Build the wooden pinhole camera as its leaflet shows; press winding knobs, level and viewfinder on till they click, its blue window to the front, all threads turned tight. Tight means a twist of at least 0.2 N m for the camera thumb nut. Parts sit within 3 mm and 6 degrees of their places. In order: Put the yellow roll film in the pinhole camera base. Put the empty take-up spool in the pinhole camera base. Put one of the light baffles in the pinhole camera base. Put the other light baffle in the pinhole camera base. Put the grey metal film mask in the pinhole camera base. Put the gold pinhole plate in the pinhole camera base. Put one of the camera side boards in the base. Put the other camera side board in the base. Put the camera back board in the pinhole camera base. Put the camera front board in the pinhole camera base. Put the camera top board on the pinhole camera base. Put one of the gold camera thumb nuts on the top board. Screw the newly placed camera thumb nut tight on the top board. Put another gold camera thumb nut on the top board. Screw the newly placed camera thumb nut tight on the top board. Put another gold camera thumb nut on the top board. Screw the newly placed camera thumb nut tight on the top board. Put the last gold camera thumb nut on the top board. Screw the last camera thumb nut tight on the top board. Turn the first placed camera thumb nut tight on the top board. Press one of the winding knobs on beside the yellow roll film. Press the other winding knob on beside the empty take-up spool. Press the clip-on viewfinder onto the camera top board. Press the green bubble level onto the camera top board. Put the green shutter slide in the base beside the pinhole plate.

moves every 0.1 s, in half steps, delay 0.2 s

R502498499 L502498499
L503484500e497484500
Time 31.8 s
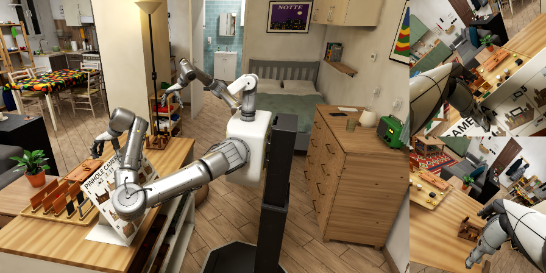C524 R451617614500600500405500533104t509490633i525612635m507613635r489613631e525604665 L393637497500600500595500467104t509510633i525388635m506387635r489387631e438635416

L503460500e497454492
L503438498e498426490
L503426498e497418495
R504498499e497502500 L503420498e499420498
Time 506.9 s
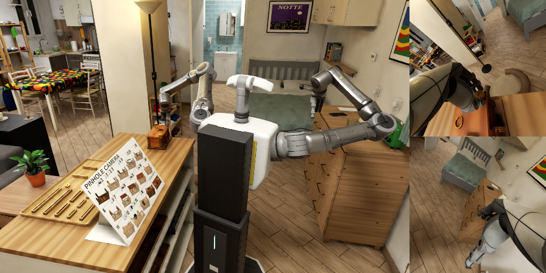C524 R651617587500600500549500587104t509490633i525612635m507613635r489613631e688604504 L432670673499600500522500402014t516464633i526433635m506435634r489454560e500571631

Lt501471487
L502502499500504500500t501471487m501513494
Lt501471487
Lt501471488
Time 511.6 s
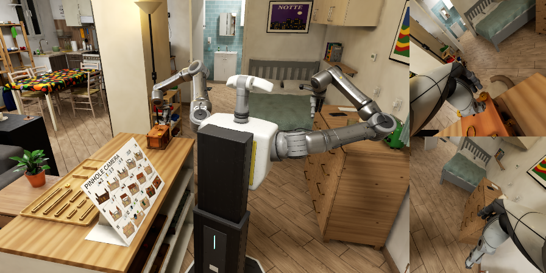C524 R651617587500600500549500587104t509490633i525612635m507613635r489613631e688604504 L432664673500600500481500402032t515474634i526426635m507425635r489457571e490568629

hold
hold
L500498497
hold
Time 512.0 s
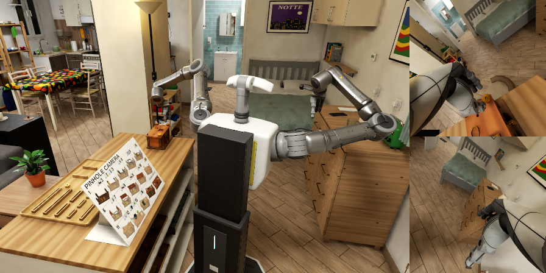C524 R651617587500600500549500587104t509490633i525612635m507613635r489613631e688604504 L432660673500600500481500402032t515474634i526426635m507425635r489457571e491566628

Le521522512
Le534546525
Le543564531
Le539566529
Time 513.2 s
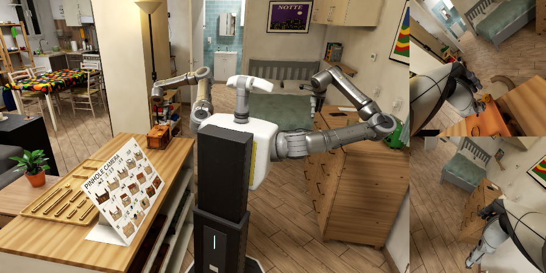C524 R651617587500600500549500587104t509490633i525612635m507613635r489613631e688604504 L432660673500600500481500402032t515474634i526426635m507425635r489457571e498578634

L437498410500474500500
L432498403500472500500
L432498403500472500500e451494495
L431498404498472501500e447494493
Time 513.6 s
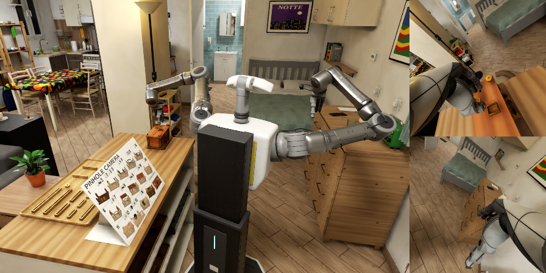C524 R651617587500600500549500587104t509490633i525612635m507613635r489613631e688604504 L420660657500600500498500400032t515473634i526426635m507425635r489457571e493577634

L431498404498472501500e444496493
L432498403500474500500e438500492
L432498403500472500500e437502490
L432498403498472501500e436504486
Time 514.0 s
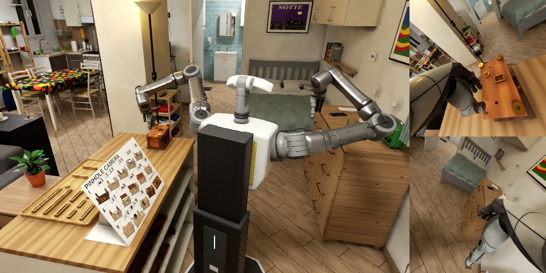C524 R651617587500600500549500587104t509490633i525612635m507613635r489613631e688604504 L406660638500600500518500402032t515473634i526426635m507425635r489457571e481575632

L432498403498472501500
L432498403498472501500
L432498403500472500500
L432498403500472500500
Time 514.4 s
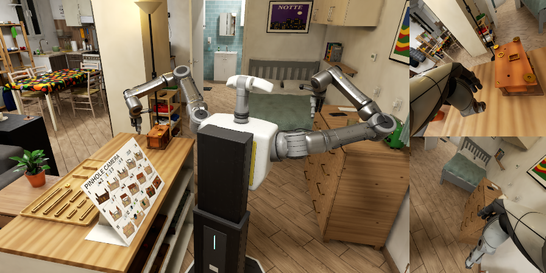C524 R651617587500600500549500587104t509490633i525612635m507613635r489613631e688604504 L392660619500600500536500407032t515473634i526426635m507425635r489457571e466576629

L432498403500472500500
L434498405498472501500
L435498404498472501500
L434496405500472503500
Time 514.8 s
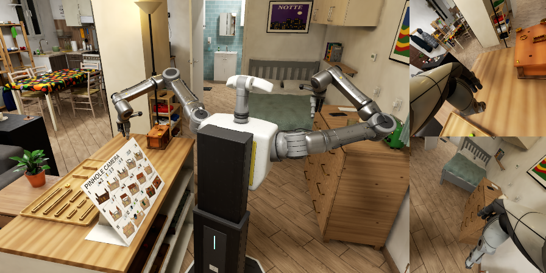C524 R650617587500600500549500587104t509490633i525612635m507613635r489613631e688604504 L378660599500600500554500416032t515473634i526426635m507425635r489457571e450578623

L432498403501472502500
L432498403501472502500
L434498402498472501500
L434498402498472501500
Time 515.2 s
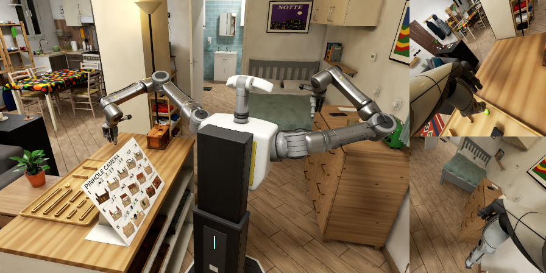C524 R651617587500600500549500587104t509490633i525612635m507613635r489613631e688604504 L364660580500600500570500428032t515473634i526426635m507425635r489457571e436581615

L434498405500472503500
L434498405500472503500
L434498405500472503500
L432498403501472502500
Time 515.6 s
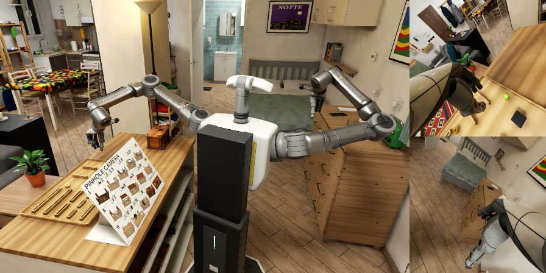C524 R650617587500600500549500587104t509490633i525612635m507613635r489613631e688604504 L350660561500600500582500443032t515473634i526426635m507425635r489457571e423584604

L432498403501472502500
L432498403500472503500
L434500405500472503500
L437508410500474503500
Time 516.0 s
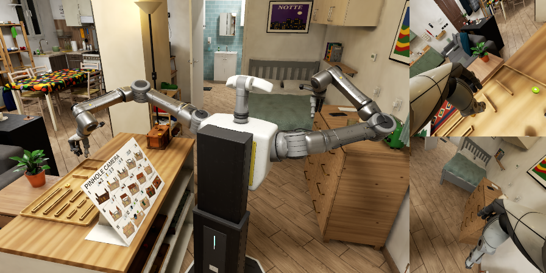C524 R650617587500600500549500587104t509490633i525612635m507613635r489613631e688604505 L336660542501600501592500461032t515473634i526426635m507425635r489457571e412588590

L443520418500476503500
L458544439498482501500
L473564465500488503500
L488574486
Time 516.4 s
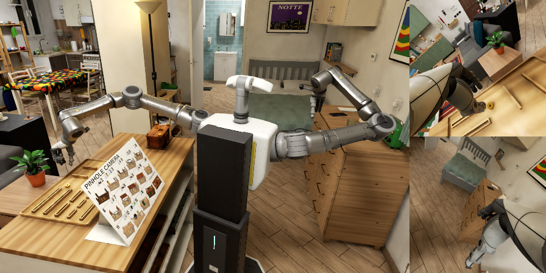C524 R651617587500600500549500587104t509490633i525612635m507613635r489613631e688604505 L324663524501600501597500477032t515473634i526426635m507425635r489457571e404592574

L496574498
L500570500498500501500
L500562500
L500538497
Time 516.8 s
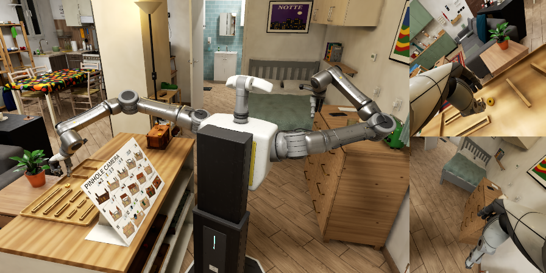C524 R650617587500600500549500587104t509490633i525612635m507613635r489613631e688604505 L321678521500600501598500481032t515473634i526426635m507425635r489457571e401596567

L502514499
hold
L502498499
L500500497
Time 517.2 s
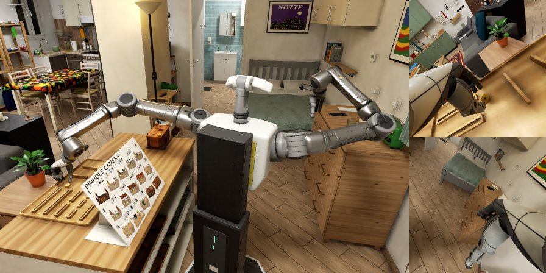C524 R650617587500600500549500587104t509490633i525612635m507613635r489613631e688604505 L321685521500600500598500481032t515473634i526426635m507425635r489457571e400599565

L500514497
L502530499
L502538499
L502534499
